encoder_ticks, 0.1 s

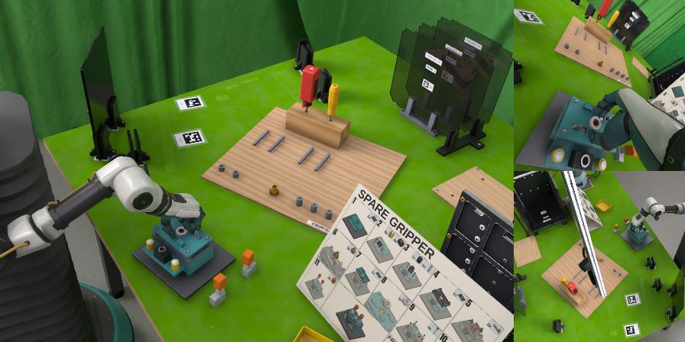R joints -3 16 117 22 -75 -7, 422 -265 108, 1 0 -100, 97 26 1, 33, tips 16 22 124, 24 71 126, 6 70 125, -10 40 66, -21 39 60. Torso joints 405. Base. Camera 209 -1162 1088, 31 69 -66, 92 -38 3
2018,2233,3376,2297,1191,1972,33,16,22,124,24,71,126,6,70,125,-10,40,66,-21,39,60,405,0,0,2048

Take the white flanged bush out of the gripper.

2014,2237,3375,2299,1194,1972,25,15,27,124,23,65,126,6,66,125,-10,40,66,-21,39,60,405,0,0,2048
